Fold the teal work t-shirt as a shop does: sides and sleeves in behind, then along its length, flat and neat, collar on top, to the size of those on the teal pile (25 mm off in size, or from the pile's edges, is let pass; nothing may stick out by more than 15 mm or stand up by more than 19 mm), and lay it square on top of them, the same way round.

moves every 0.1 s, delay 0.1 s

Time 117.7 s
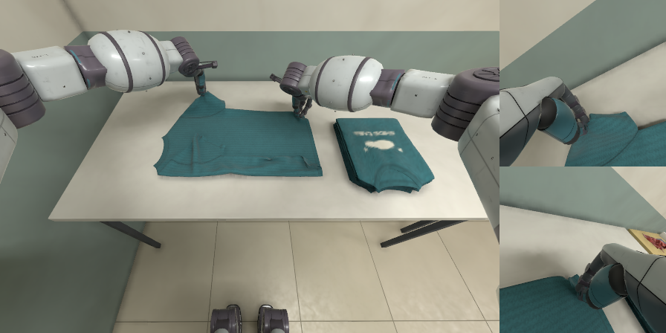C556 R553650423500600500576500565000t521555652i530566655m506562653e605560321 L443636443500600503516503401000t521445651i529430654m505433653e384551323 E500556

hold
hold
hold
hold
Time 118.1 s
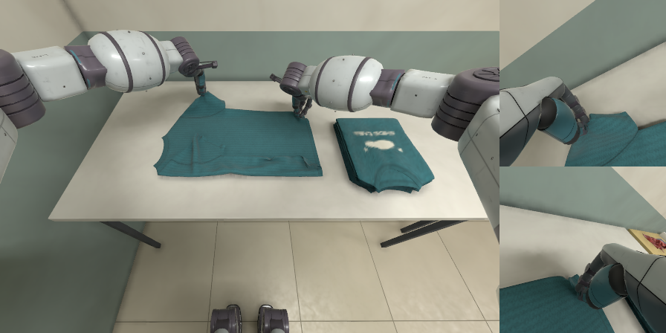C556 R553650423500600500576500565000t521555652i530566655m506562653e605560321 L443636443500600503516503401000t521445651i529430654m505433653e384551323 E500556

hold
hold
hold
hold
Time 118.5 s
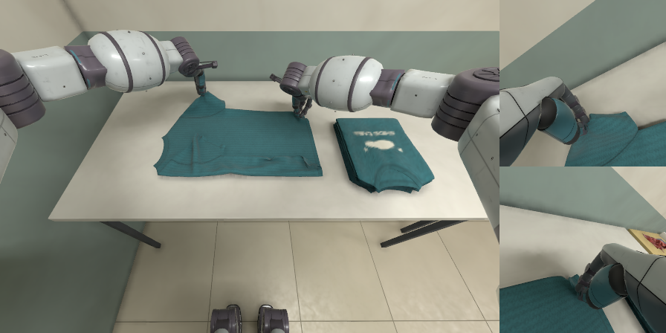C556 R553650423500600500576500565000t521555652i530566655m506562653e605560321 L443636443500600503516503401000t521445651i529430654m505433653e384551323 E500556

hold
hold
hold
hold
